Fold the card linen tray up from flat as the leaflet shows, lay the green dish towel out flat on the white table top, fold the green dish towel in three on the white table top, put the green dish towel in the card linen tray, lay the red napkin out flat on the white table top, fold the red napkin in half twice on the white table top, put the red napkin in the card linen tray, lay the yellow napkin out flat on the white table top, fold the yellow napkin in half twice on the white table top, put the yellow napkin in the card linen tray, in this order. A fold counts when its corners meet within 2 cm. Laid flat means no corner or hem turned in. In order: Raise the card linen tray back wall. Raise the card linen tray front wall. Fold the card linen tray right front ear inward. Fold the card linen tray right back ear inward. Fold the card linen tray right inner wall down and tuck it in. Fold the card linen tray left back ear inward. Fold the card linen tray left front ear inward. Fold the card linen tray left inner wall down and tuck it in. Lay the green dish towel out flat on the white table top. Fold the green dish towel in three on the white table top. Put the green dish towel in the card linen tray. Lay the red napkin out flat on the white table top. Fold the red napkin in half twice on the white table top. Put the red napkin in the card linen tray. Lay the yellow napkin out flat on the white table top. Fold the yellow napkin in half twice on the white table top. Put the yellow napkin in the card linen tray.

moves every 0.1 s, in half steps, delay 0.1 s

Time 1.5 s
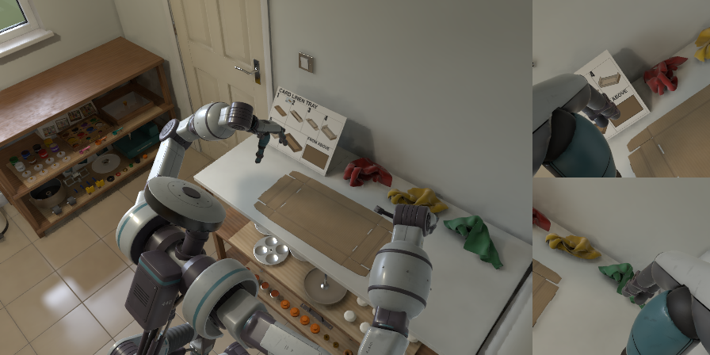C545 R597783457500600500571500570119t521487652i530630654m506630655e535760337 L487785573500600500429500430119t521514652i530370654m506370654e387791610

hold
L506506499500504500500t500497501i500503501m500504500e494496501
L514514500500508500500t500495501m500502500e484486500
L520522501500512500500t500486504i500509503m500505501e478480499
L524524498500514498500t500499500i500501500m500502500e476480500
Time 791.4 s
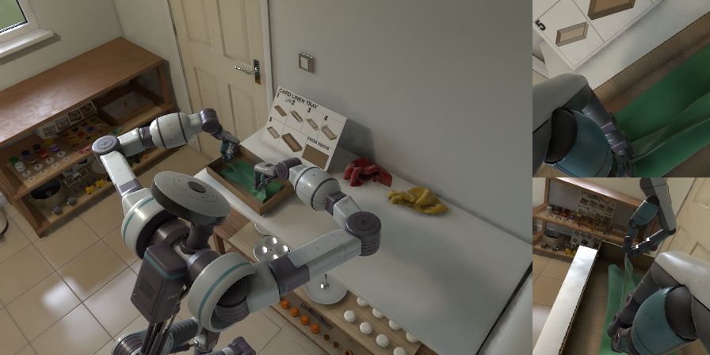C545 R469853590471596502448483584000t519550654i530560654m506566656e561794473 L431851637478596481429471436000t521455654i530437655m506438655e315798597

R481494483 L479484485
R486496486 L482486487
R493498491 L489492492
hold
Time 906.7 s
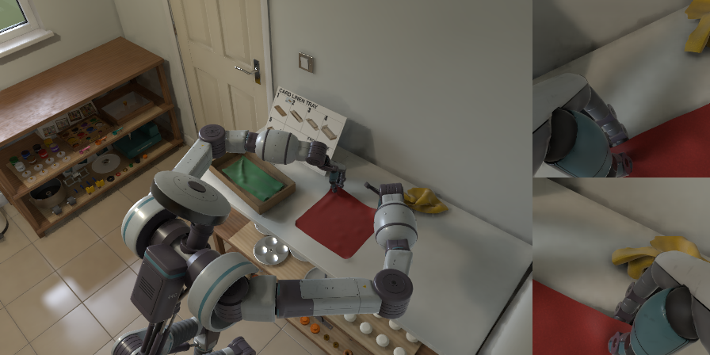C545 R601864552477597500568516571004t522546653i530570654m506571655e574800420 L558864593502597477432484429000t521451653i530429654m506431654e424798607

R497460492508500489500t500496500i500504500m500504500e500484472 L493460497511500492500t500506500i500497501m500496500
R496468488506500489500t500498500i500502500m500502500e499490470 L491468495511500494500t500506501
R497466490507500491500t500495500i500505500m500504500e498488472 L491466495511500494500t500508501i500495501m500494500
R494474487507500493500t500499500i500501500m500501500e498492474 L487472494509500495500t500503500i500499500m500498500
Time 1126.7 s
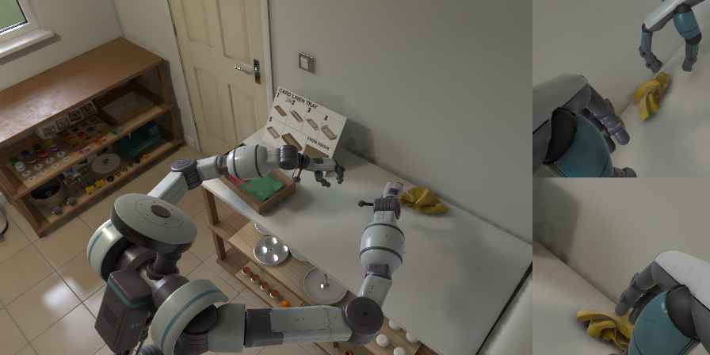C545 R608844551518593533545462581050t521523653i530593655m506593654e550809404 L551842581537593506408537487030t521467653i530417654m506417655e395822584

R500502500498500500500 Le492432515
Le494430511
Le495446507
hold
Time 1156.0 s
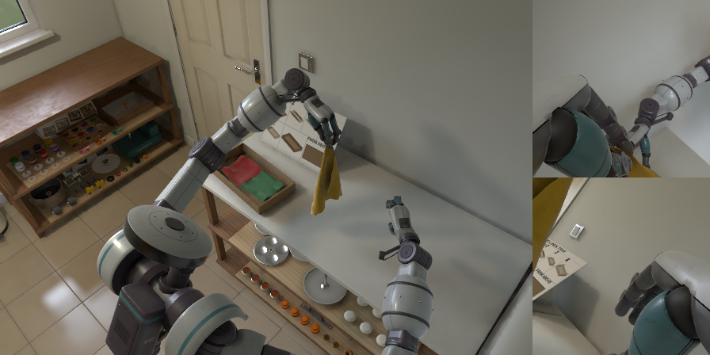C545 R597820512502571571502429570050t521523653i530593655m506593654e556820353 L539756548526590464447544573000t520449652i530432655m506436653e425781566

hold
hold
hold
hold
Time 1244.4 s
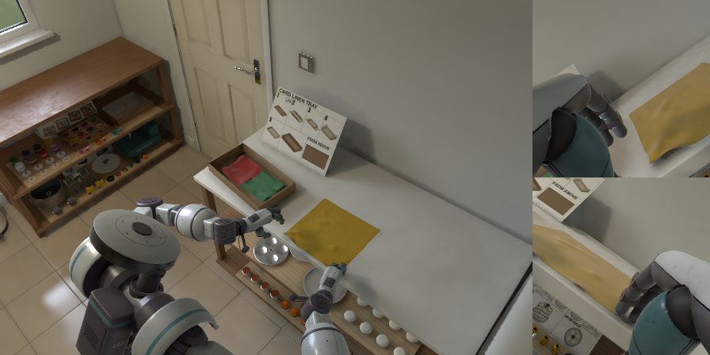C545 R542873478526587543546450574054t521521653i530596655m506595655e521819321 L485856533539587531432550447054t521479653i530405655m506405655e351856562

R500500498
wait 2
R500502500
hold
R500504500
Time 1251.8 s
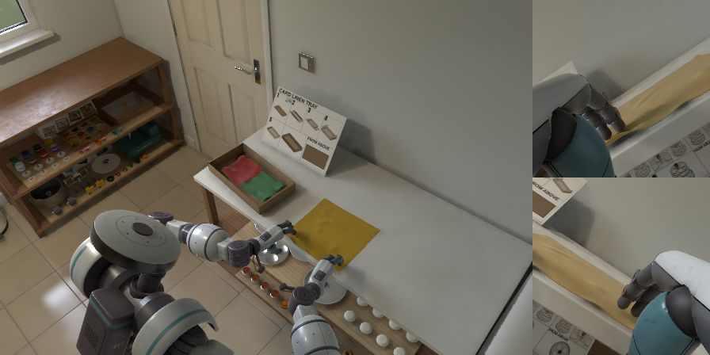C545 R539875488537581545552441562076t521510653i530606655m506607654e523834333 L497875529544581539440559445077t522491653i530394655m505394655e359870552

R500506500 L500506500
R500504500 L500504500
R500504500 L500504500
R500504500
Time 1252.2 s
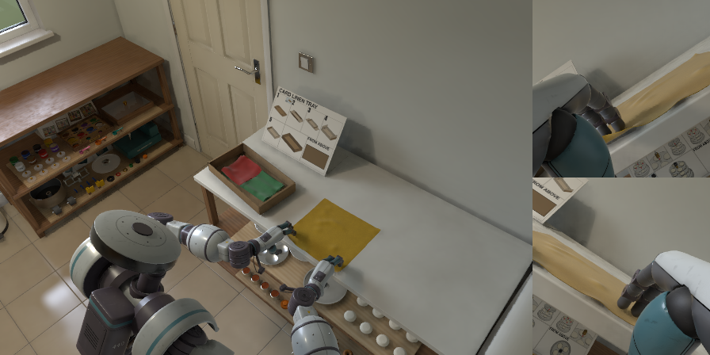C545 R539876488537581545552441562076t521510653i530606655m506607654e523835333 L497876529544581540440559446077t522491653i530394655m505393655e359870552

R500504500
hold
Ri499500500 Li499500500m501501500
Lm501501499
R502504500
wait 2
R500504500m501498501 L500502498
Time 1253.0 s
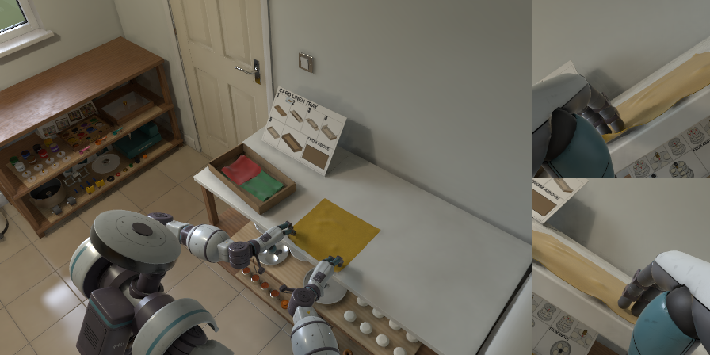C545 R539876488538581546552441562077t521510653i529607655m506608654e523835333 L497876529544581540440559446078t521491653i529393655m506393654e359870552

R497504496i500499500 L497502496
R495502495 L495502495i501501499
R493502493m500497500 L493502493
R493504493 L493502493i501502500
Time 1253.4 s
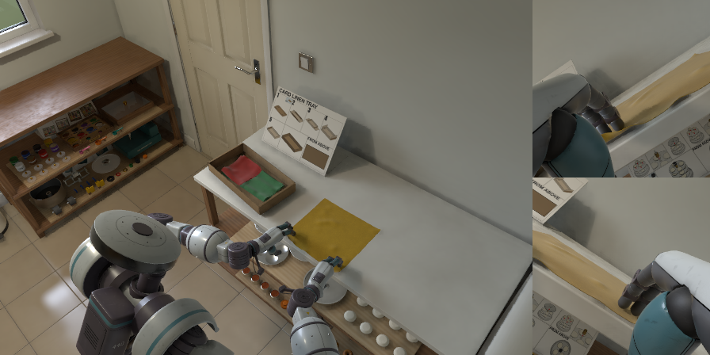C545 R538876487538581545552441562078t521510653i529607655m506609655e522835332 L496876528544581540440559446078t521491653i530393654m506393654e358871552

R493502491i501499500m500496499 L493502491m500502501
R492502489m500496499 L491502491
R492502489m500496499 L490502489m499502501
R490502489i500499500 L490502489m499503500
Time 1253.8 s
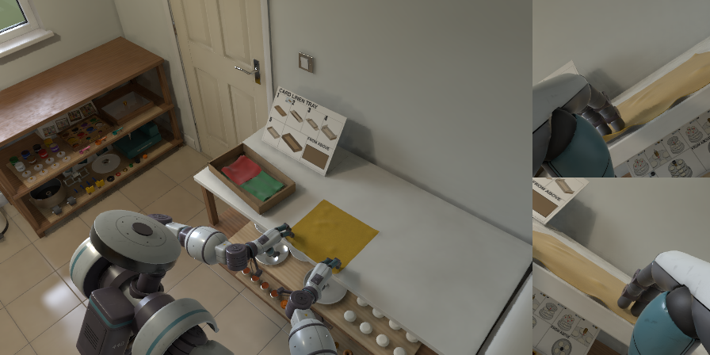C545 R537876486538581546552441562077t521509653i530607655m506607654e522834331 L494876527544581540440559446078t521491653i530393654m506392655e358872551

R490504487 L490504489i499502500
R490504487 L488504490
R490502487m499497500 L488502490m500504500
R490502489 L490502489m500504499
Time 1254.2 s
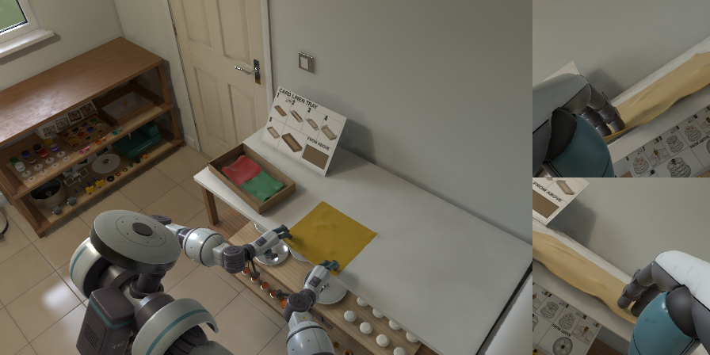C545 R534876483538581546552441562077t521509653i530607655m506607654e521833329 L492876524544581540440559446078t522491653i530393654m505392655e356872550

R492502489 L493502491
R493504491i499499500 L493504491m501504499
R493502491 L493502491
R495502491 L493502493
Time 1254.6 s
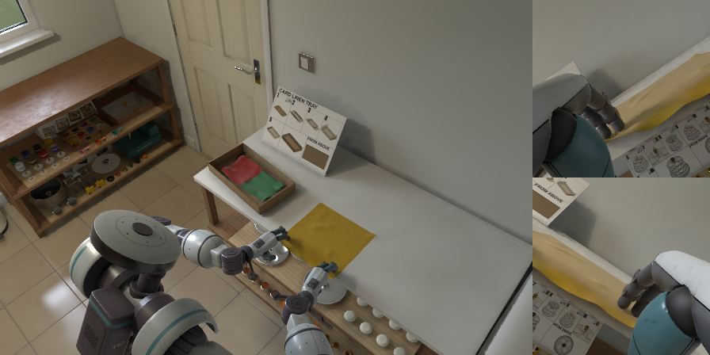C545 R533876481538581546552441562077t521509653i530607655m505607654e520833327 L490876522544581540440559446077t522491653i529394654m506393654e356873550

R495504493i500499500 L493502495
R495504495m501498501 L495502495
Ri501500500 Li501501501
hold
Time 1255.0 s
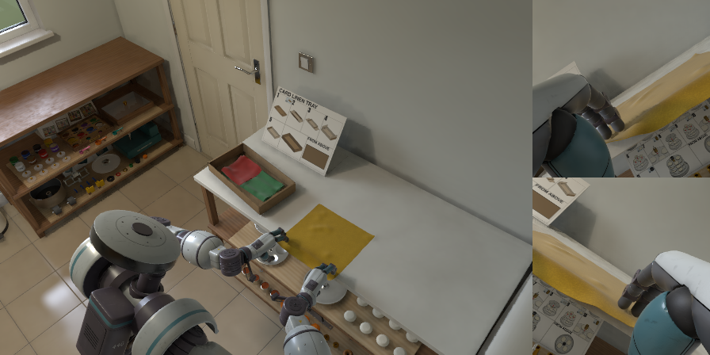C545 R531876480538581545552441562077t521509653i529606655m505607655e520832326 L489876521544581540440559446077t522491653i529394654m506394654e355874549

Rm501496500 Lm500502501
Li500501500
hold
R500498502m500496499 L502498502
R500488500 L502488502
R503482504 L505484503
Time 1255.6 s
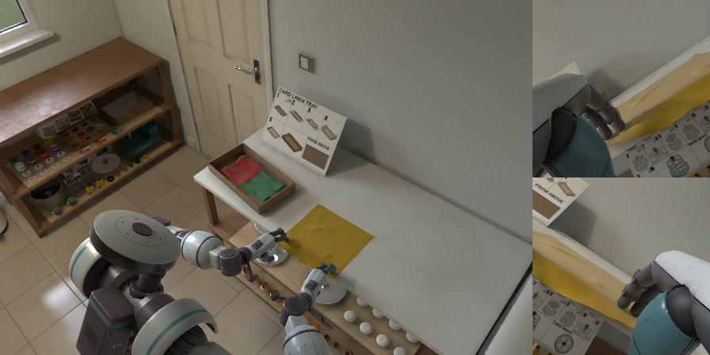C545 R531876480538581545552441562076t521509653i530606655m506605655e520832326 L489876521544581540440559446076t522491653i530394655m506395655e355874549

R505486507m500501500 L507488505i500499500m500499500
R511496517m500503500 L516498512m500498500
R517502530 L527502520e515490506
R522502535m500501500 L532504523t500499500i500500499e517488505
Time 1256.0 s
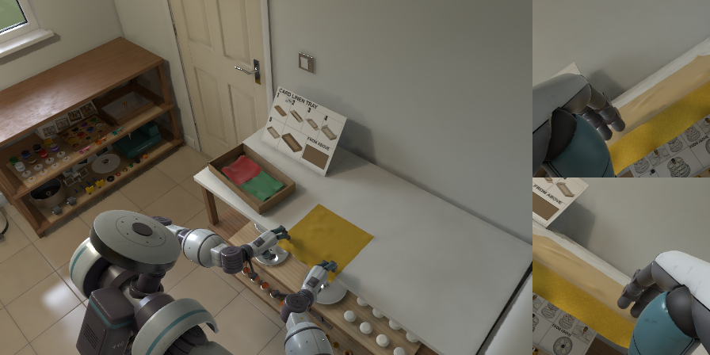C545 R533874482537581545552441562076t521509653i530606655m506606654e521832327 L491874523544581539440559445077t521491653i530394655m506394655e357874550

R523500531 L528502524e513490506
R520500523t500502500i500499500 L521500521i500501500m500501500
R519498517t501505500i499496500m500498500 L517496518t500496500i500502500m500502499
R514494512t500503500i500497500m500497500 L512494514t500499500
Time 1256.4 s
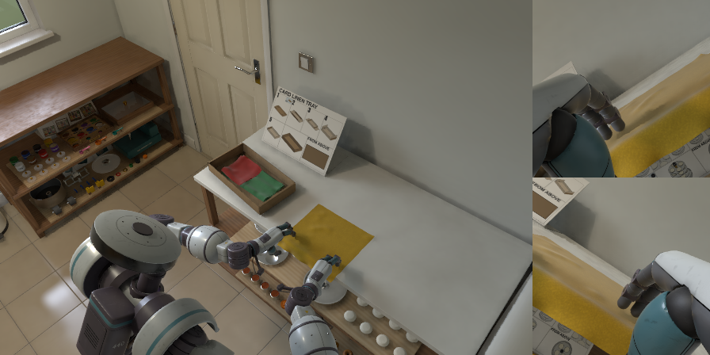C545 R537874488537581545552442562075t521510653i530606655m506606654e522835332 L496874527543581539440559445076t522490653i530394655m506394655e360872551

R509492507t500501500i500499500m500499500 L507494509t500497500i500503500m500503500
R505492503t500505500i500497500m500498500 L503492504t500497500
R502492500t500502500m500497500 L500492500t500499500m500501500
R500494500t500504500i500495500m500495500 L500492500t500497500i500504500m500503500
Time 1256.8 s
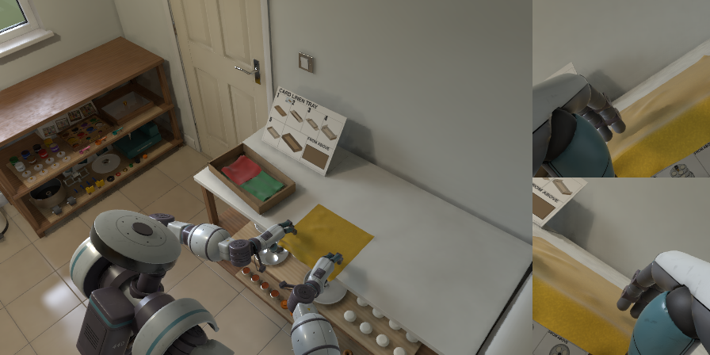C545 R539873490537581545552441562068t521515653i530602655m506604654e523835334 L498873529544581539440559445069t522487653i530397655m506397655e361871551

R500494500t500504500i500495500m500495500 L500494500t500496500i500505500m500505500
R500494500i500495500m500495500 L500494500t500492500i500505500
R500494498t500504500i500495500m500495500 L500494498t500496500i500505500m500505500
R497494496t500504500i500495500m499495500 L497494496t499495500i500505500m500505500
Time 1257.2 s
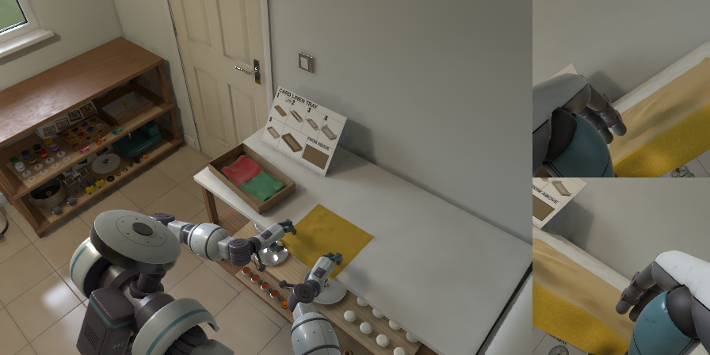C545 R539871489537581545552441562058t522519653i530597655m506597654e523835334 L498872529544581539440559445059t522482653i530402655m506402655e361871551

R495494497i500495500m499495500 L495496497i500505500m500505500
R495496497t500506500i500495500m500496500 L496496499t500494500i500505500m500505500
R497496496t500504500i500495500m500495500 L496496499t500496500i500505500m500505500
R497496496t500506500i500495500m500495500 L495494497t500494500i500505500m500505500
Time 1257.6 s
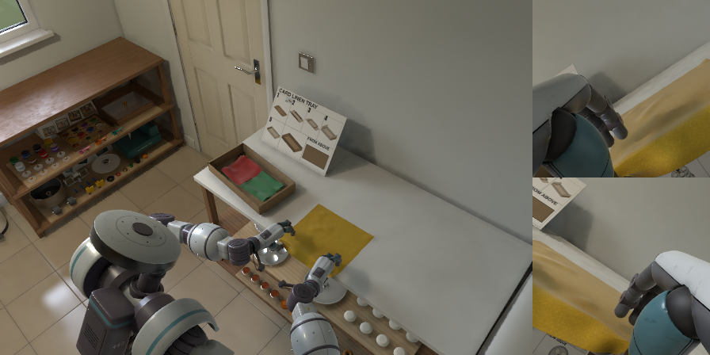C545 R538870489537581545552441562047t522524653i530590655m506592654e523834333 L497871528544581539440559446048t521477653i530408655m506408655e361871551

R497494494i500495500m500496500 L495494497i500505500m500505500e501494504
R497494494t499507500i500495500m500496500 L497494496t500493500i500505500m499505500e501494504
R497494494t499504500i500495500m500496500 L497494496t500495500i500505500m499505500e502496502
R495496497t500506500i500495500m500496500 L497496494t500493500i500505500m500505500e502500500
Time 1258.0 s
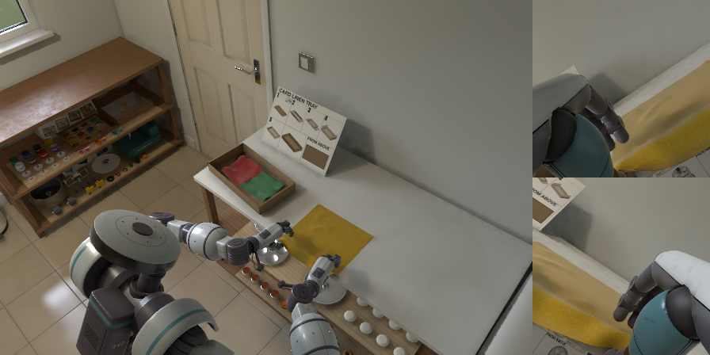C545 R538869488537581545552441562035t521530653i530584655m506586654e523833332 L496869528544581539440559445036t521471654i530415655m506414655e361870552

R495498497t500505500i500495500m500496500 L497498494i500505500m500505500
R497498494t500507500i500495500m500493500 L495498497t500495500i500505500m500505500
R497498494i500495500m500496500 L495498497t500495500i500505500m500505500
R497498494t500505500i500495500m500494500 L495496497t500495500i500505500m500505500
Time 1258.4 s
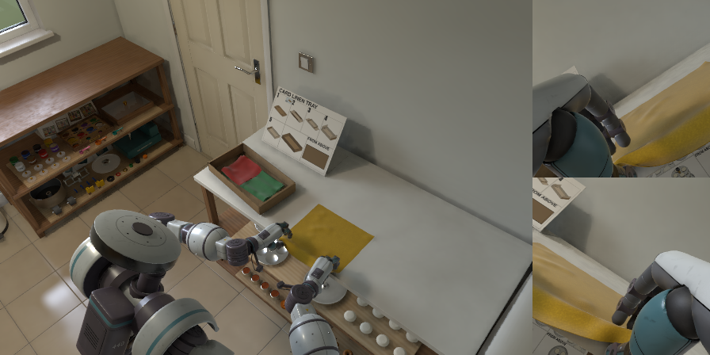C545 R537868487538581545552441562022t521536654i530578655m506580654e523833331 L495869527544581539440559446024t522465654i530421655m506421655e361870552

R495500497t500505500i500495500m500495500 L495498495t500495500i500505500m500505500
R495500497t500505500i500495500 L495498497t500494500i500505500m500505500
R495500497t500505500i500494500m500495500 L495500497t500494500i500505500m500505500
R495498497t500505500i500494500m500495500e502490498 Lt500494500i500505500m500505500
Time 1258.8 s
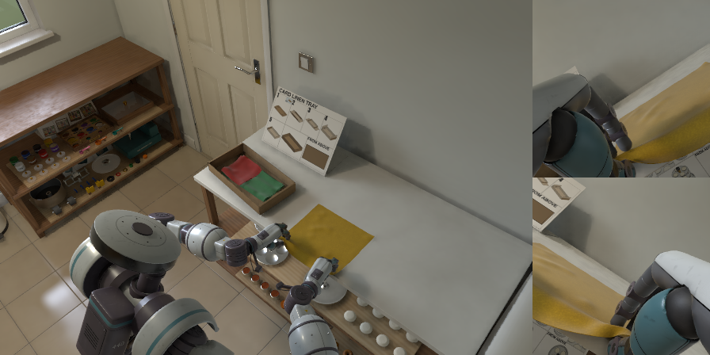C545 R536868486537581545552441562010t522542654i530572655m506574654e522832331 L494868526544581539440559445011t522458654i530427655m506427655e361870552

R498500498t500505500i500494500m500495500 L498500498t500494500i500506500m500505500
Rt500506500i500494500m500495500 Lt500494500i500506500m500506500
Rt500506499i500494499m500495500 Lt500494500i500506500m500506500
Rt500506500i500494499m500495500 Lt500494499i500506499m500506499
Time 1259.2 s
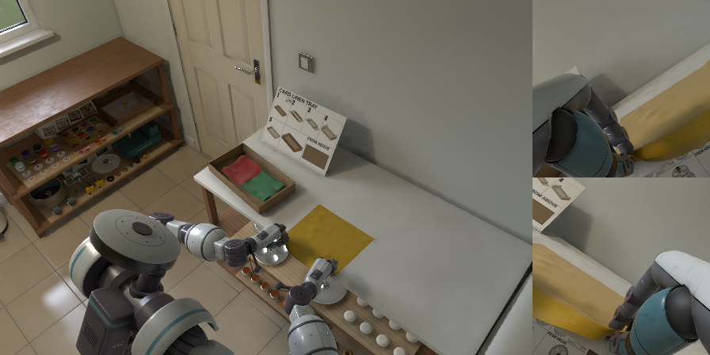C545 R536868485537581545552441562000t522547654i530566656m506568655e523831330 L494868526544581539440559445000t522452654i530433655m506433655e360870552

Rt500503499i500496499m500494500 Li500505499m500501500
Rm500494500 Lt500492498i499506498m500502499
Rt500508498i500493498m500498499 Lt500488496i499508497m500503498
Rt501513497i499491497m500498498 Lt501486496i499509497
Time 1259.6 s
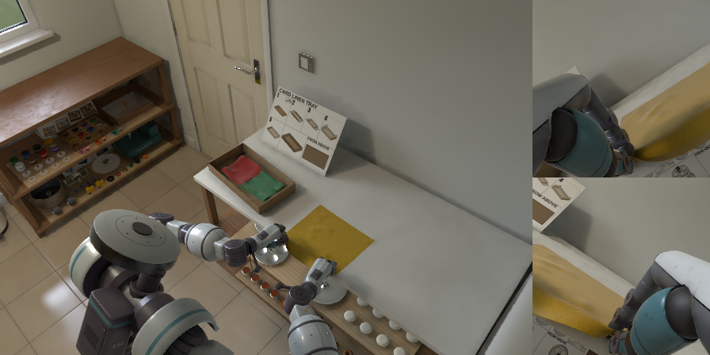C545 R536868485537581545552441562000t521546654i530565656m505563655e523831330 L494868526544581539440559445000t522451654i530435656m505436655e360870552

Rt501516496i499490497
Rt501516495m501498498 Lm501502499
Ri499489496
hold
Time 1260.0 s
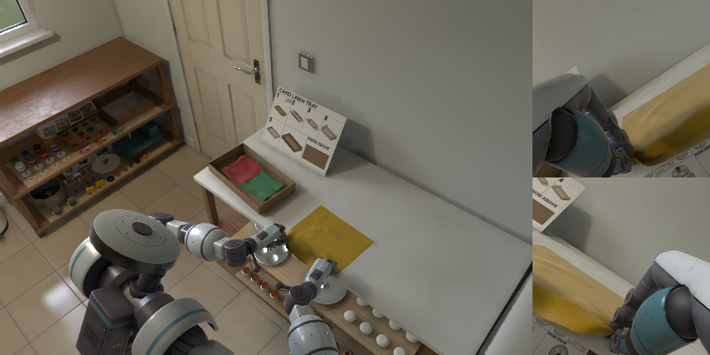C545 R536868486537581545552441562000t521548654i530566656m506563654e523831330 L494868526544581539440559445000t520449654i530435656m506437654e360870552

Rm500497499 Lm500503499
hold
Li500509497
hold
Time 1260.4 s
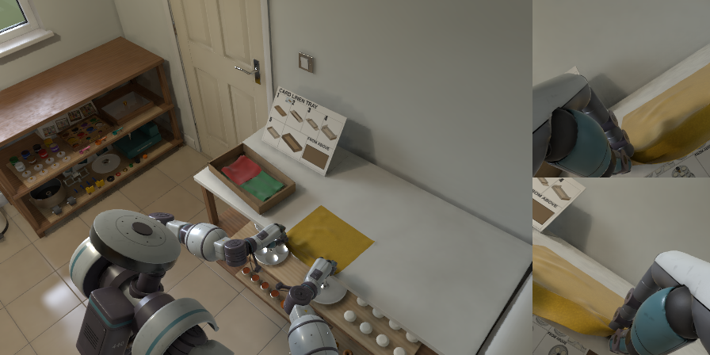C545 R536868485537581545552441562000t521548654i530566656m506563654e523831330 L494868526544581539440559445000t520449654i530435656m506437654e360870552

hold
hold
Li499509497
hold
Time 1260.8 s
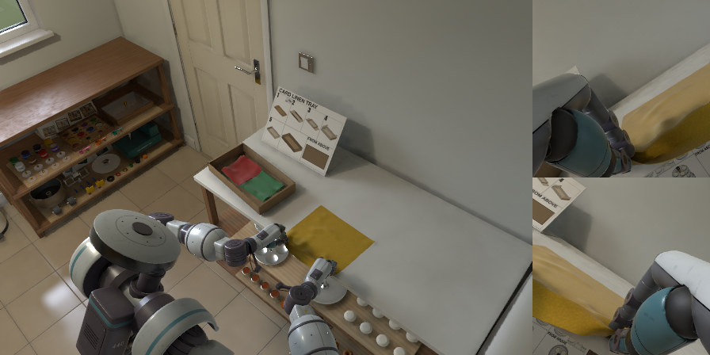C545 R536868486537581545552441562000t521548654i530566656m506563654e523831330 L494868526544581539440559445000t520448654i531435656m506437654e360870552

Lt502488496
hold
hold
hold
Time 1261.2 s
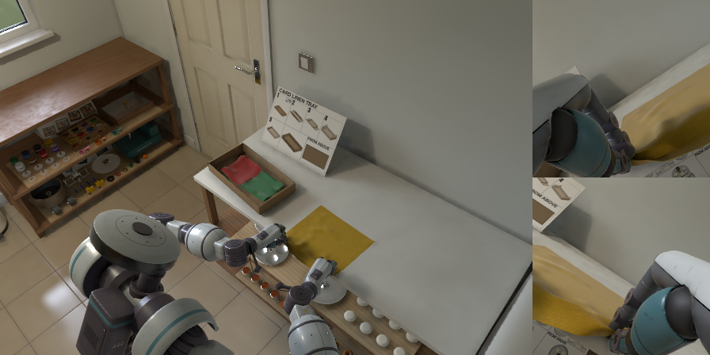C545 R536868485537581545552441562000t521548654i530566656m506563654e523831330 L494868526544581539440559445000t519449654i531437655m506437654e360870552

hold
hold
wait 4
Rt501513496i500489496m500498499 L500500498t504489497i499506498
R500500498t501510497i500493497m500499499 L498502498t503493498i499504498m500502499
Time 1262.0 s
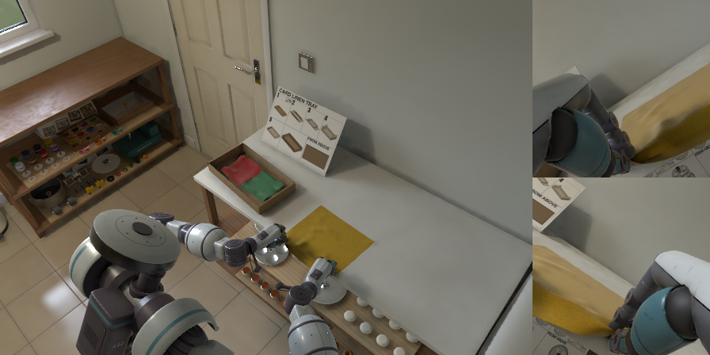C545 R536868486537581545552441562000t521548654i530566656m506563654e523831330 L494868526544581539440559445000t519449654i531437655m506437654e360870552

R497502496t500502499i500500499m500504500 L498502498t503500499i499497500m500497500
R495502497t500502499i500499499m500502500 L496500499i500498500m500499500
R495502497t500498499i500501498m500505500 L495500497t504502500i500492501m500496500
R497502494t500500499i500499498m500502500 L495502495t505498500i500490502m500499500
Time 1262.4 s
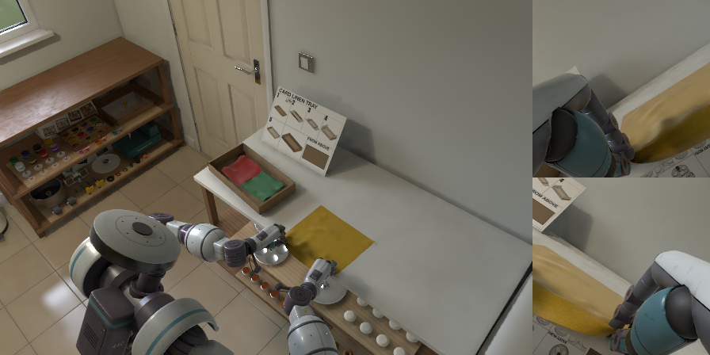C545 R535868485537581545552441562000t521549654i530568656m506566654e522831330 L493868525544581539440559446000t518452653i530439654m505435655e360870552

R497502492t501496499i499503498m500504500 L493502495t505501499i500488499m500496500
R497502492t501497500 L493502493t505498499i500488500m501500500
R495502493t500494500i500506500m500505500 L493502495t502502499i500488499m500497500
R495502493t500497500i500504501 L493502493t499502500i500499500
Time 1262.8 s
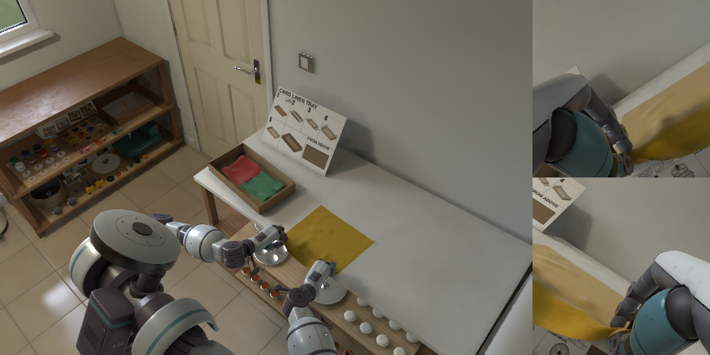C545 R535869484537581545552441562004t522546653i529570653m506570654e522830329 L492869524544581539440559446001t523451653i530427655m506432655e359871551

R495502493t500495500i500505501m500506500 L493500493t498506501i500502500m500495500
R495502493t500497500i500502501m500503500 L493502493
R493500491t500495500i500505500m500505500 L493502495t499507500i500497499m500494500
R493500493t500498500i500502500m500502500 L493502495t499501500i500500499m500499500
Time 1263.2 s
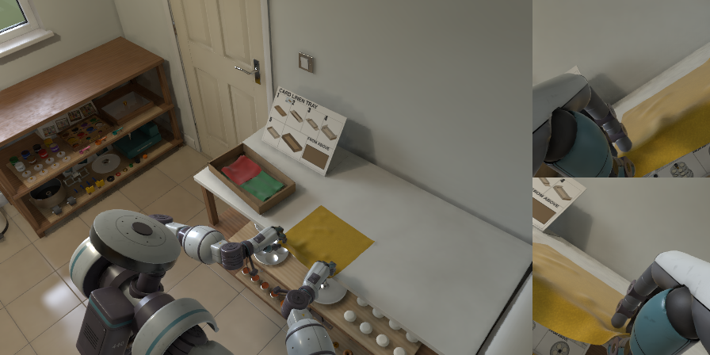C545 R533869482537581545552441562014t521541653i530575654m506575654e521830327 L491869523544581539440559446009t522457654i530427655m506428654e359872551

R493500493t500495500i500505500m500505500 L493500495t500503500i500497500m500497500
R495502495t500493500i500507500m500507500 L495500495t500505500i500495500m500494500
Rt500490500i500510500m500509500 L497500496t500509500i500491500m500491500
Rt500489500i500511500m500510500 Lt500511500i500489500m500489500
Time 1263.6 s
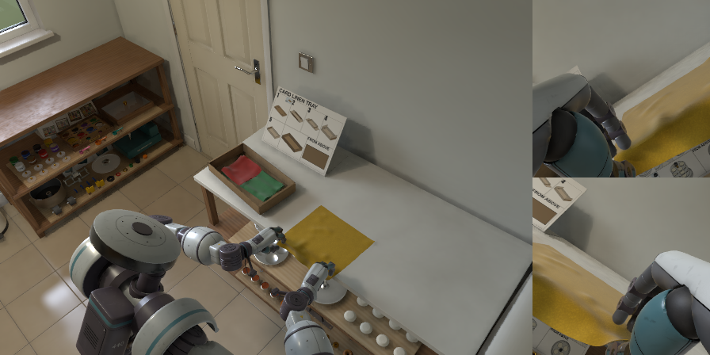C545 R532869481537581545552441562027t521534653i530582654m506582654e521829326 L489869522544581539440559446019t521461653i530422654m506422654e358872550

Rt500489500i500511500m500511500 Lt500512500i500489500m500489500
Rt500489500i500511500m500511500 Lt500512500i500489500m500489500
Rt500491500i500509500m500509500 Lt500511500i500489500m500489500
Lt500510500i500491500m500491500
